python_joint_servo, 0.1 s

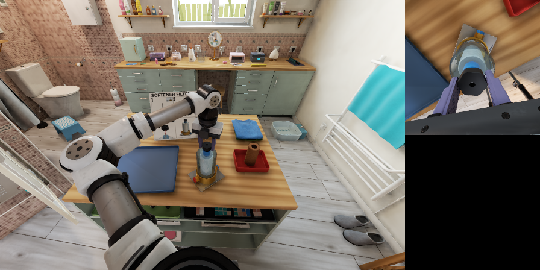R joints -45 97 80 107 80 98 142, 706 -73 215, 0 0 -100, -43 -90 0, 43. Torso joints 617. Base. Head -6 40. Camera 254 -8 658, 76 -8 -64, -10 -100 0
arm.servo_j([-0.792, 1.691, 1.397, 1.875, 1.401, 1.702, 2.481])
arm.gripper.move(0.043)
torso.move(0.617)
base.move(0.000, 0.000, 0.000)
head.move(-0.100, 0.698)

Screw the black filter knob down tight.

arm.servo_j([-0.790, 1.691, 1.398, 1.873, 1.403, 1.702, 2.480])
arm.gripper.move(0.054)
head.move(-0.102, 0.699)
